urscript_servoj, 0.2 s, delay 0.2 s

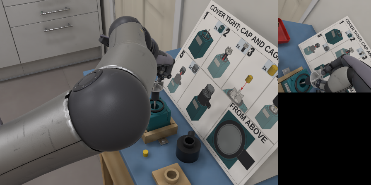R joints 128 27 63 111 -96 -55 70, 489 35 160, 0 0 -100, 96 29 0, 4, tips 13 26 104, 13 49 105, 6 38 53, -9 36 46. Torso joints 705. Base. Camera 218 -509 649, 29 70 -65, 92 -38 0
servoj([2.2407, 0.4734, 1.0982, 1.9318, -1.6774, -0.9623, 1.2277])
rq_move(241)
set_thumb([0.013, 0.026, 0.104])
set_index([0.013, 0.049, 0.105])
set_middle([0.006, 0.038, 0.053])
set_ring([-0.009, 0.036, 0.046])
set_torso([0.705])
set_base([0.000, 0.000, 0.0000])

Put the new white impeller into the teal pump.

servoj([2.2351, 0.4720, 1.0893, 1.9392, -1.6936, -0.9544, 1.2416])
rq_move(255)
set_thumb([0.014, 0.036, 0.101])
set_index([0.015, 0.040, 0.101])
set_middle([0.006, 0.037, 0.054])
set_ring([-0.009, 0.035, 0.047])
set_base([0.000, 0.000, -0.0002])
